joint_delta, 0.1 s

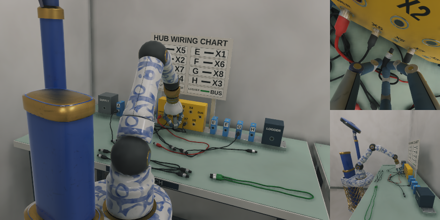R joints -23 35 -4 87 0 37 101, 629 197 56, 34 7 -94, 17 -98 -1, 7, tips 0 -15 147, 6 9 144, -6 6 143. Torso joints 472. Base. Camera -480 -447 545, 80 51 -31, 55 -83 6

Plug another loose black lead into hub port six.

R500500500500500500500493t500513494i493491495m507493495 B500500500
